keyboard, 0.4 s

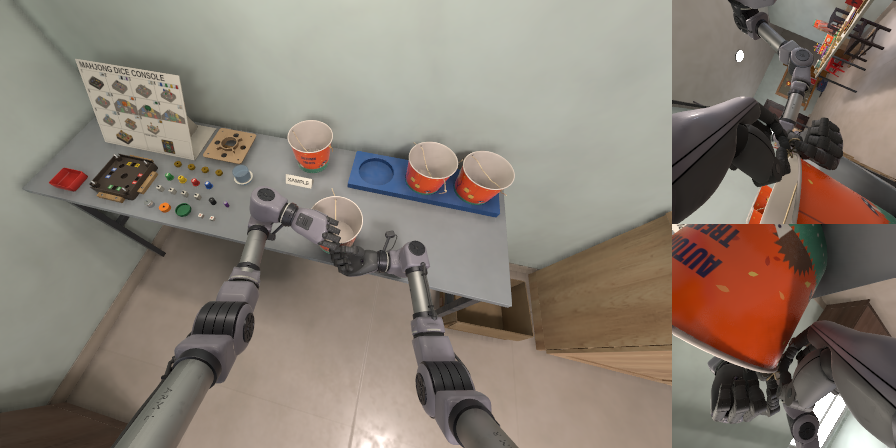R -11 655 269, -73 -68 3, -68 73 0, 0, tips 14 42 109, 21 49 109, 5 44 64, -12 42 57, -28 39 52. L 5 648 289, 73 69 4, -54 54 64, 0, tips 13 -42 109, 21 -49 110, 5 -44 67, -12 -41 59, -27 -39 54. Base. Head 0 62. Camera 1596, 0 88 47, 100 0 0

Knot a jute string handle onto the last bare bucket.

R> d1 r2 w3 k4 l1 L> a1 w1 k1 q1
